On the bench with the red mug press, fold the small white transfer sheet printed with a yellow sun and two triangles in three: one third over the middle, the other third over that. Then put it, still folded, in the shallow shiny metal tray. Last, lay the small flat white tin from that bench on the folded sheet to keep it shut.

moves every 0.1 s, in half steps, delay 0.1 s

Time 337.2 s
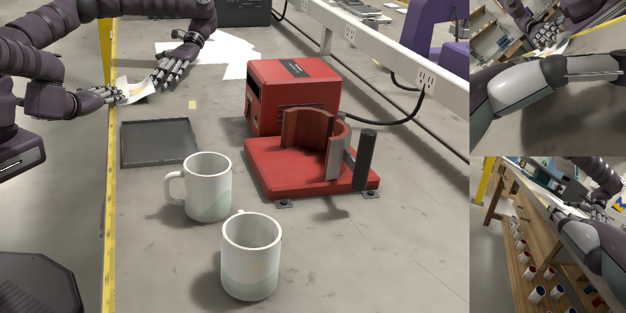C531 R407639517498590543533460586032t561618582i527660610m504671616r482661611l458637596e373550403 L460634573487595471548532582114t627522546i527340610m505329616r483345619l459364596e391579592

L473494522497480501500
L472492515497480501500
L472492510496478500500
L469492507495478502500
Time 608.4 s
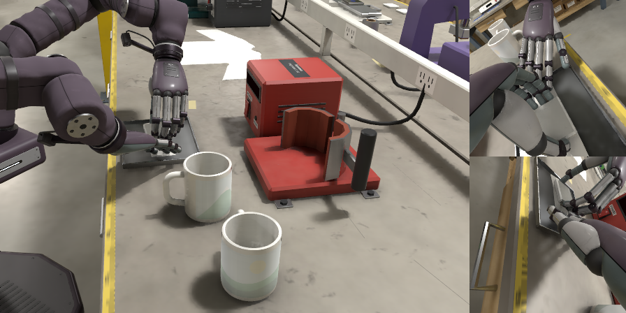C531 R456628428517598497528498596032t561618583i527660610m504671616r482662611l459636596e359562371 L461618476485598491485506599065t517499640i521420641m504420641r488421636l473425621e409568578

L498508499
L496508500e504510502
L496508500
L496508500
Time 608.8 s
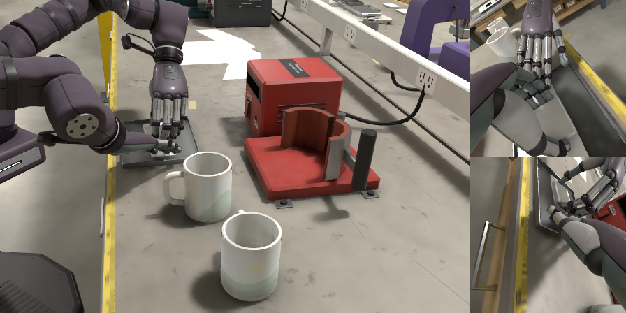C531 R456628428517598497528498596032t561618583i527660610m504671616r482662611l459636596e359562371 L461619476485598491485506599065t517499640i521420641m504420641r488421636l473425621e409569578

L497506501
hold
L498498499
hold
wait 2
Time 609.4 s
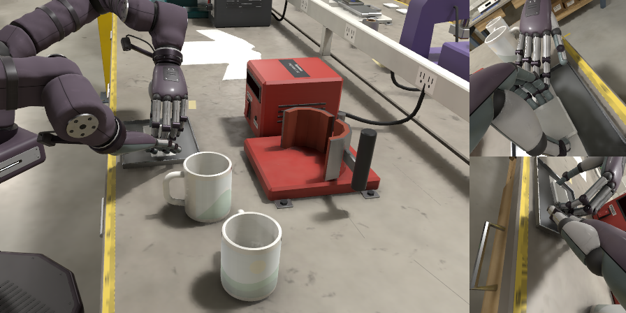C531 R456628428517598497528498596032t561618583i527660610m504671616r482662611l459636596e359562371 L461620476485598491485506599065t517499640i521420641m504420641r488421636l473425621e409569578

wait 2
R496504498 L499498502
R498502499
R497498496
R498496495
R496492491m502492508
R496488486
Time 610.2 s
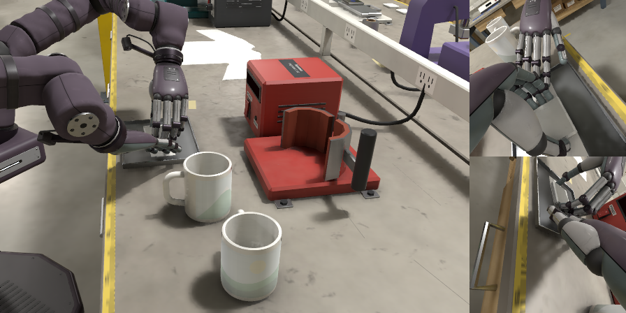C531 R456628428517599497528499596032t561618583i527660610m505670617r482662611l459636596e359561372 L461620476485598491485506599065t517499640i521420641m504420641r488421636l473425621e409569579

R493484478m501493506
R493480469
R493476467m500497502
R491474466m499500500
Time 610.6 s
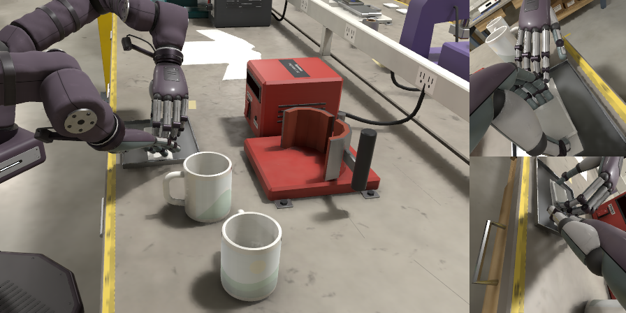C531 R456626425516599495528500596029t561618583i527660610m506664622r482662611l459636596e358560371 L461620476485598491485506599065t517499640i521420641m504420641r488421636l473425621e409569579

R488472467m499504496
R485472468m499507494
R482472470m499505495
R478472473m499503497
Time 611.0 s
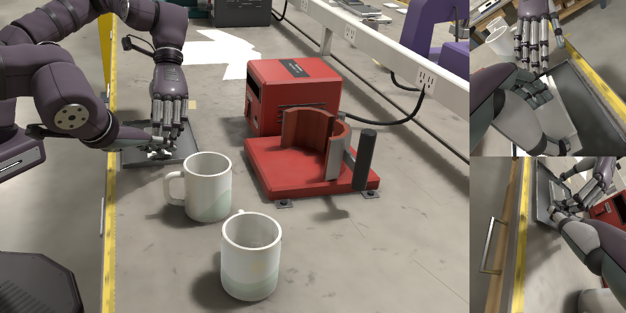C531 R454622419516599494528501596031t561618583i527660610m505669618r482662611l459636596e355559370 L461620476485598491485506599065t517499640i521420641m504420641r488421636l473425621e409569579

R476470472
R475470471
R475470474
R474470473
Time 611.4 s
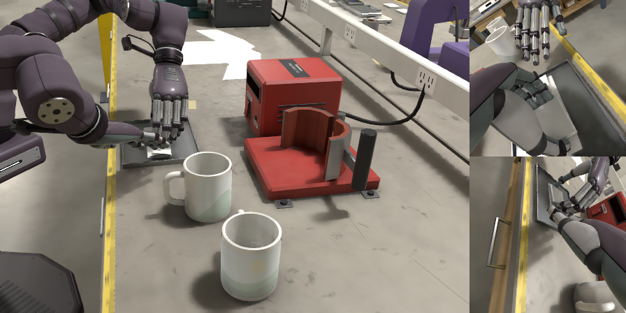C531 R451618416516599494528501596032t561618583i527660610m504671616r482662611l459636596e352557368 L461620476485598491485506599065t517499640i521420641m504420641r488421636l473425621e409569579

R473470474
R470472475
R470476475
R467476476
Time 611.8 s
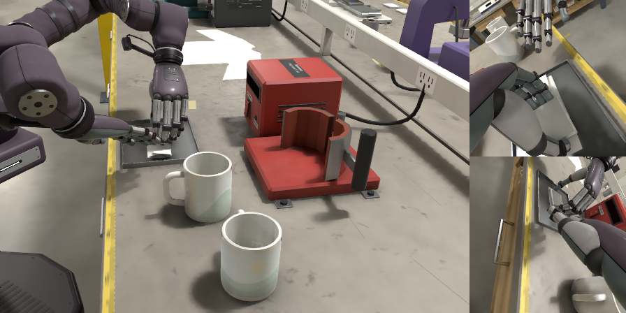C531 R447613411516599494528501596032t561618583i527660610m504671616r482662611l459636596e346554366 L461620476485598491485506599065t517499640i521420641m504420641r488421636l473425621e409569579

R465478477
R465478477
R467480481e471496487
R473482483
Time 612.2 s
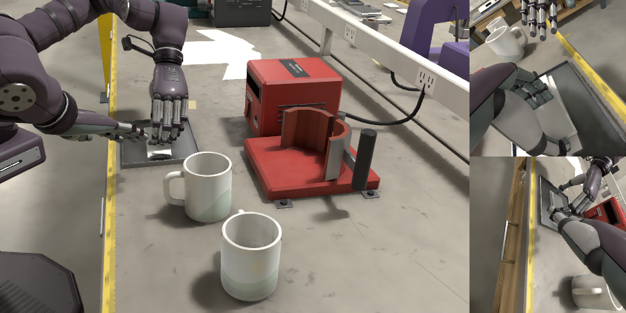C531 R443610408516599494528501596032t561618583i527660610m504671616r482662611l459636596e342552365 L461620476485598491485506599065t517499640i521420641m504420641r488421636l473425621e409569579

R476486490
R480488492
hold
hold
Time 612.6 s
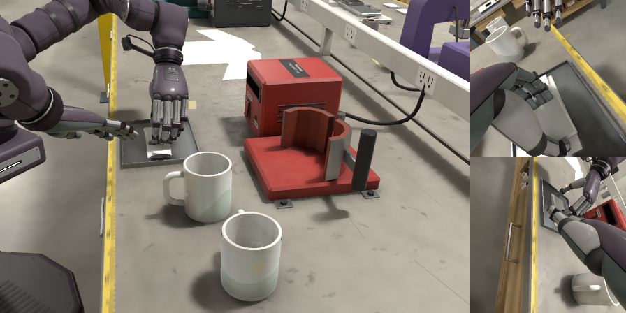C531 R439608406516599494528501596032t561618583i527660610m504671616r482662611l459636596e338551363 L461620476485598491485506599065t517499640i521420641m504420641r488421636l473425621e409569579

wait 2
L496496498498500499500
hold
L496494500495500497500
L497492501493500496500
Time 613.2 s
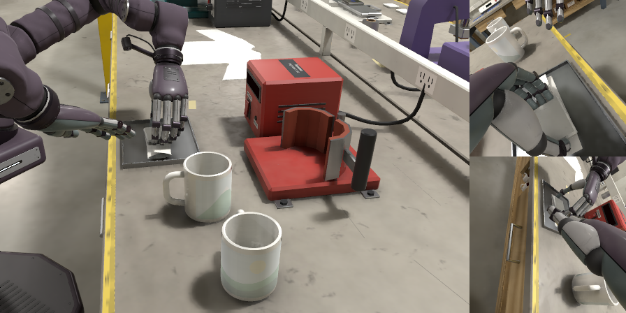C531 R439608406516599494528501596032t561618583i527660610m504671616r482662611l459636596e338551363 L461619476485598491485507599065t517499640i521420641m504420641r488421636l473425621e409570579

L496492503491502495500
L496490503488502496500
L496492500490504497500
L496492495492504498500
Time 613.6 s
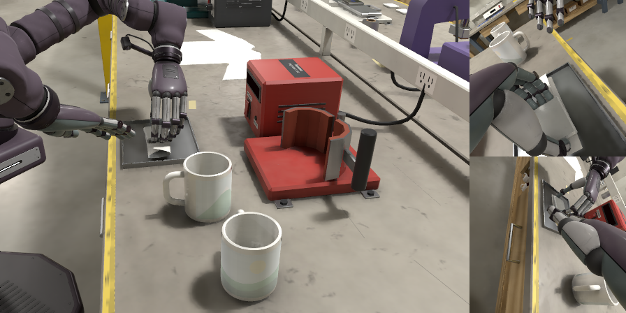C531 R439608406516599494528501596032t561618583i527660610m504671616r482662611l459636596e338551363 L461618476487598486485512598065t517499640i521420641m504420641r488421636l473425621e407572581

L497494492494504499500
L498496490496504498500
L498496490498504499500
L498498490498504499500
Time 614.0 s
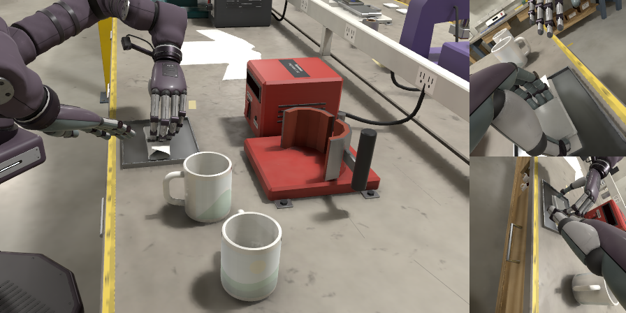C531 R439608406516599494528501596032t561618583i527660610m504671616r482662611l459636596e338551363 L461618475487598483488515598065t517499640i521420641m504420641r488421636l473425621e408574581

L497498492
hold
L497498496
hold
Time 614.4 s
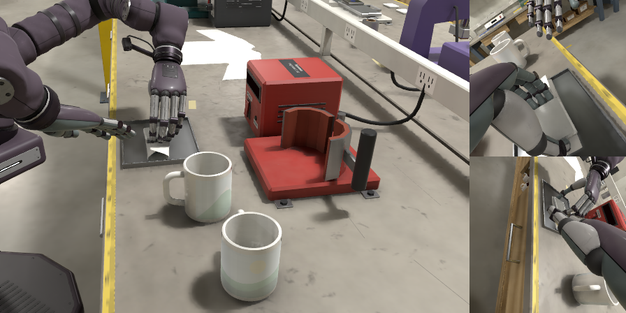C531 R439608406516599494528501596032t561618583i527660610m504671616r482662611l459636596e338551363 L461618474487598483489516598065t517499640i521420641m504420641r488421636l473425621e409574581

hold
R501500503 L497498501
R504500505
R507504508 L498500504502500501500
R511506510 L497500505
